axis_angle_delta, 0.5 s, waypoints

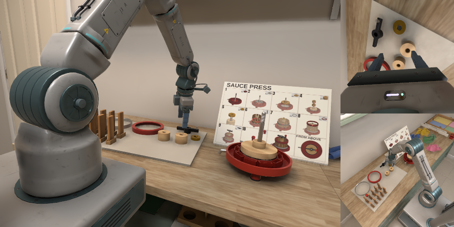R 604 -53 104, 21 12 -97, -81 -54 -24, 78. Base. Camera -193 -337 344, 89 38 -24, 41 -91 4

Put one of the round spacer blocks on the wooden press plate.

position: -1.9 -0.5 -1.1; rotation: -0.43 0.66 0.62 14.8
base: 0.0 0.0 0.0
